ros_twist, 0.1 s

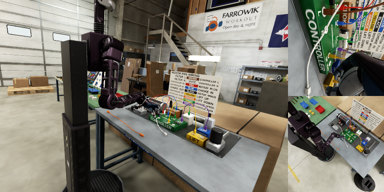R 358 -293 96, -5 -78 -63, 100 -7 0, 15, tips 13 20 104, 13 59 105, 5 36 62, -8 34 55, -18 32 50. Base. Camera -320 -919 463, 63 74 -24, 77 -63 8

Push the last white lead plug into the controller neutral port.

twist: {linear: {x: 0.001, y: -0.142, z: -0.002}, angular: {x: 0.05, y: 0.00, z: -0.68}}
gripper: {position: 0.015}
thumb: {thumb_x: 0.000, thumb_y: 0.000, thumb_z: 0.000}
index: {index_x: 0.000, index_y: 0.000, index_z: 0.000}
middle: {middle_x: 0.000, middle_y: 0.000, middle_z: 0.000}
ring: {ring_x: 0.000, ring_y: 0.000, ring_z: 0.000}
little: {little_x: 0.000, little_y: 0.000, little_z: 0.000}
cmd_vel: {linear: {x: 0.000, y: 0.000}, angular: {z: 0.00}}
